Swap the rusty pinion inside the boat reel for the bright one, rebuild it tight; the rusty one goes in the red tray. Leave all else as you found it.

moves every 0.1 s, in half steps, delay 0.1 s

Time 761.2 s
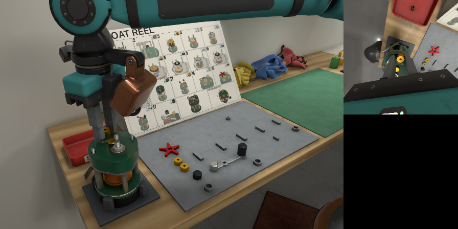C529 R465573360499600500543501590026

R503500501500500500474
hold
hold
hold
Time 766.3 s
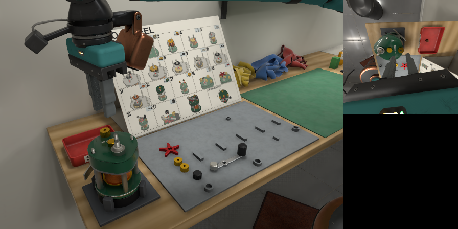C529 R467561360500600500426500567027

R534498513500370500500
R538500515500362500500
R539500517500360500500
R539500516500360500500
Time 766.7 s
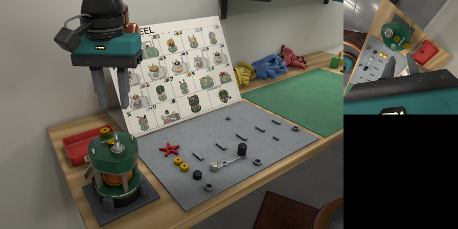C529 R473559362500600500400500495031

R538498516500360500500
R537500516500360500503
R536500517500360500500
R539498517500360500497
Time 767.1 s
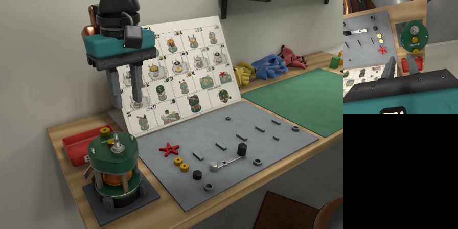C529 R478559364501600500427500432033

R542500517500360500500
R542500516500360500500
R543500517500360500500
R540500515500360500500
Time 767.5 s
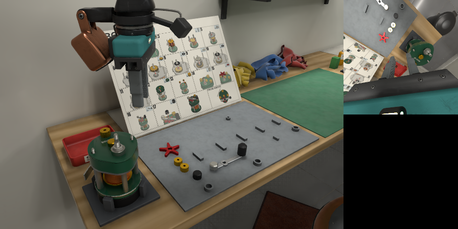C529 R485559367500600501497501400030

R540500515498360500500
R541500516498360499500
R542502515500360500500
R543504513500360500500
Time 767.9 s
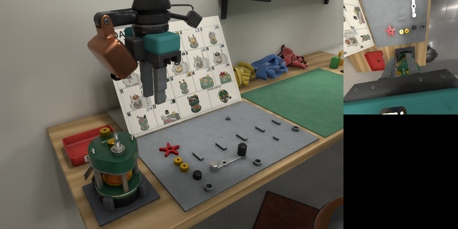C529 R492559370500600500576500435030

R542514512500362500500
R539526514500366500500
R535548513500374500500
R532574513500388500500
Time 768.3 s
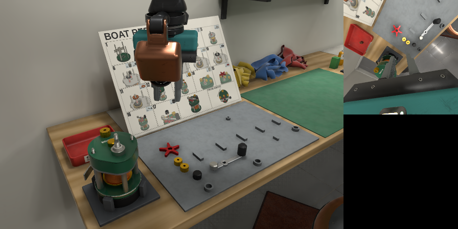C529 R497561372499600500600501498030

R523604510500416498500
R516624508501446498500
R508628506500472500500
R504620505500488500500
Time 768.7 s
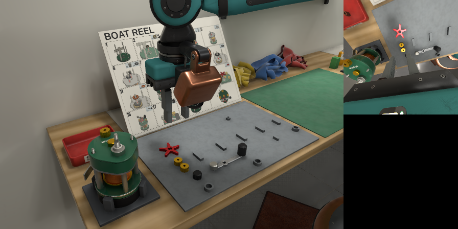C529 R501576374500600500587500549030

R505594503
R503570502
R504542500
hold
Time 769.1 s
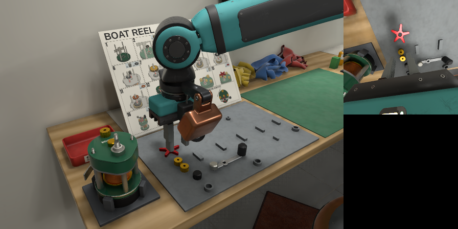C529 R501594374500600500584500554030

hold
hold
hold
R502512501
R503524502500500500503
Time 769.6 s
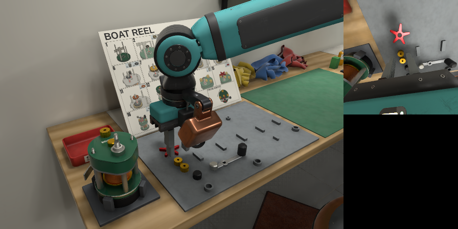C529 R501595374500600500584500554030

R503532502
R502534501500500500495
R502532501
R502530501
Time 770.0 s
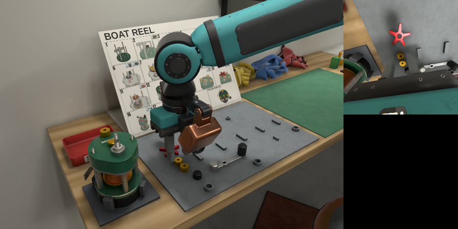C529 R501600374500600500584500554028

hold
hold
hold
hold
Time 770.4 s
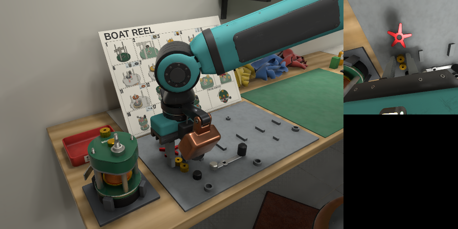C529 R501603374500600500584500554028

R502502501500500500486
hold
hold
hold
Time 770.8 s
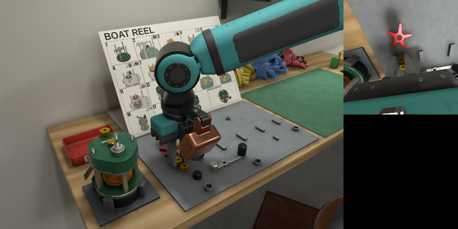C529 R501603374500600500584500554019

R503498499
R503488499499500502495
R503476499
R503468499
R502466501
R502476501
